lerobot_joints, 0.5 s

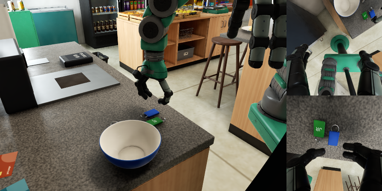R joints 10 5 -22 24 46 24 27, 545 -130 48, 0 0 -100, 76 -65 0, 39, tips 0 -29 129, 12 27 130, -12 27 130. L joints -9 -1 0 19 0 35 96, 407 158 320, 0 0 -100, -5 -100 0, 126, tips 0 75 145, 12 -74 147, -12 -74 147. Camera 542 475 397, 6 -88 -48, -100 -6 -1
{"right_j1.pos": 10.4, "right_j2.pos": 5.2, "right_j3.pos": -22.5, "right_j4.pos": 23.7, "right_j5.pos": 46.0, "right_j6.pos": 23.8, "right_j7.pos": 26.7, "right_grip.pos": 31, "right_thumb_x.pos": 0.0, "right_thumb_y.pos": -29.3, "right_thumb_z.pos": 129.2, "right_index_x.pos": 11.5, "right_index_y.pos": 27.0, "right_index_z.pos": 130.4, "right_middle_x.pos": -11.5, "right_middle_y.pos": 27.2, "right_middle_z.pos": 130.2, "left_j1.pos": -9.2, "left_j2.pos": -1.1, "left_j3.pos": 0.2, "left_j4.pos": 19.5, "left_j5.pos": -0.4, "left_j6.pos": 35.1, "left_j7.pos": 96.2, "left_grip.pos": 100, "left_thumb_x.pos": 0.0, "left_thumb_y.pos": 75.2, "left_thumb_z.pos": 145.4, "left_index_x.pos": 11.5, "left_index_y.pos": -74.1, "left_index_z.pos": 146.5, "left_middle_x.pos": -11.5, "left_middle_y.pos": -74.1, "left_middle_z.pos": 146.5}

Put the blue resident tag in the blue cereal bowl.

{"right_j1.pos": 11.6, "right_j2.pos": 5.0, "right_j3.pos": -24.3, "right_j4.pos": 23.8, "right_j5.pos": 49.9, "right_j6.pos": 23.9, "right_j7.pos": 35.5, "right_grip.pos": 33, "right_thumb_x.pos": 0.0, "right_thumb_y.pos": -29.1, "right_thumb_z.pos": 129.1, "right_index_x.pos": 11.5, "right_index_y.pos": 28.8, "right_index_z.pos": 131.2, "right_middle_x.pos": -11.5, "right_middle_y.pos": 29.1, "right_middle_z.pos": 131.1, "left_j1.pos": -9.2, "left_j2.pos": -1.1, "left_j3.pos": 0.2, "left_j4.pos": 19.5, "left_j5.pos": -0.4, "left_j6.pos": 35.1, "left_j7.pos": 96.2, "left_grip.pos": 100, "left_thumb_x.pos": 0.0, "left_thumb_y.pos": 75.2, "left_thumb_z.pos": 145.4, "left_index_x.pos": 11.5, "left_index_y.pos": -74.1, "left_index_z.pos": 146.5, "left_middle_x.pos": -11.5, "left_middle_y.pos": -74.1, "left_middle_z.pos": 146.5}
